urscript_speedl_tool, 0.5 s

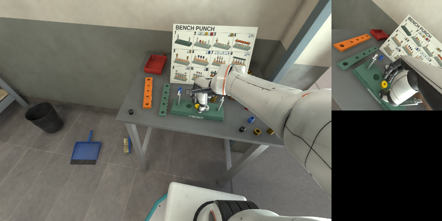R 154 546 477, 0 100 0, -7 0 100, 38, tips 22 36 176, 34 96 178, 8 94 177, -14 57 92, -30 56 84. Base. Camera 597, 0 78 63, 100 0 0

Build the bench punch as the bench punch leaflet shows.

speedl(in_tool([0.000, 0.000, 0.000, 0.00, 0.00, 0.00]), a=5)
rq_move(184)
set_thumb([-0.002, -0.012, 0.002])
set_index([0.000, 0.005, 0.000])
set_middle([0.002, 0.009, 0.002])
set_ring([0.000, -0.001, 0.005])
set_little([0.000, 0.000, 0.005])
set_base([0.000, 0.000, 0.000])
